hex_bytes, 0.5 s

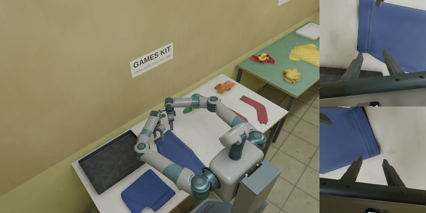R 4 1533 1333, 2 100 -5, -15 5 99, 62. L -98 1533 1210, 5 100 -4, 81 -6 -58, 61. Base. Camera 1625, -4 70 72, 100 6 0

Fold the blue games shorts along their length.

8707CE8378247D53F183586C6F281B7DC7EBA4A851800800800
